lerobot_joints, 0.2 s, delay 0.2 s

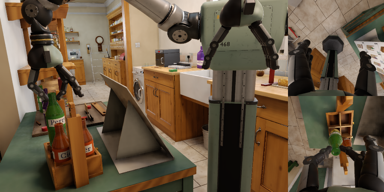R joints -41 140 7 74 -54 47 -27, 555 -552 1094, -1 2 -100, -75 66 2, 16, tips 0 -19 144, 23 78 145, 0 15 146, -23 78 145. L joints 128 4 -105 91 -77 37 -94, 484 -41 1176, 0 0 -100, 0 -100 0, 126, tips 0 76 145, 23 -74 147, 0 -74 147, -23 -74 147. Torso joints 780. Base. Camera 1054 -96 1227, -92 -31 -23, -31 95 -5
{"right_j1.pos": -41.0, "right_j2.pos": 139.7, "right_j3.pos": 7.0, "right_j4.pos": 73.9, "right_j5.pos": -53.9, "right_j6.pos": 47.1, "right_j7.pos": -26.9, "right_grip.pos": 13, "right_thumb_x.pos": 0.0, "right_thumb_y.pos": -18.6, "right_thumb_z.pos": 144.1, "right_index_x.pos": 23.0, "right_index_y.pos": 77.7, "right_index_z.pos": 145.3, "right_middle_x.pos": 0.0, "right_middle_y.pos": 15.2, "right_middle_z.pos": 145.9, "right_ring_x.pos": -23.0, "right_ring_y.pos": 78.0, "right_ring_z.pos": 145.0, "left_j1.pos": 127.7, "left_j2.pos": 3.6, "left_j3.pos": -105.0, "left_j4.pos": 90.5, "left_j5.pos": -77.3, "left_j6.pos": 37.4, "left_j7.pos": -93.8, "left_grip.pos": 100, "left_thumb_x.pos": 0.0, "left_thumb_y.pos": 75.7, "left_thumb_z.pos": 144.9, "left_index_x.pos": 23.0, "left_index_y.pos": -74.1, "left_index_z.pos": 146.5, "left_middle_x.pos": 0.0, "left_middle_y.pos": -74.1, "left_middle_z.pos": 146.5, "left_ring_x.pos": -23.0, "left_ring_y.pos": -74.1, "left_ring_z.pos": 146.5, "t1.pos": 780.4, "forward.pos": 0.0, "left.pos": 0.0, "turn_left.pos": 0.0}

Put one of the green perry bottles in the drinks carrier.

{"right_j1.pos": -42.5, "right_j2.pos": 138.7, "right_j3.pos": 7.7, "right_j4.pos": 74.6, "right_j5.pos": -52.6, "right_j6.pos": 45.2, "right_j7.pos": -25.9, "right_grip.pos": 1, "right_thumb_x.pos": 0.0, "right_thumb_y.pos": -0.6, "right_thumb_z.pos": 136.2, "right_index_x.pos": 23.0, "right_index_y.pos": 77.6, "right_index_z.pos": 145.4, "right_middle_x.pos": 0.0, "right_middle_y.pos": -10.9, "right_middle_z.pos": 132.8, "right_ring_x.pos": -23.0, "right_ring_y.pos": 78.3, "right_ring_z.pos": 145.1, "left_j1.pos": 127.7, "left_j2.pos": 3.7, "left_j3.pos": -105.0, "left_j4.pos": 90.7, "left_j5.pos": -77.3, "left_j6.pos": 37.4, "left_j7.pos": -93.7, "left_grip.pos": 100, "left_thumb_x.pos": 0.0, "left_thumb_y.pos": 75.8, "left_thumb_z.pos": 144.9, "left_index_x.pos": 23.0, "left_index_y.pos": -74.1, "left_index_z.pos": 146.5, "left_middle_x.pos": 0.0, "left_middle_y.pos": -74.1, "left_middle_z.pos": 146.5, "left_ring_x.pos": -23.0, "left_ring_y.pos": -74.1, "left_ring_z.pos": 146.5, "t1.pos": 780.5, "forward.pos": 0.0, "left.pos": 0.0, "turn_left.pos": 0.0}
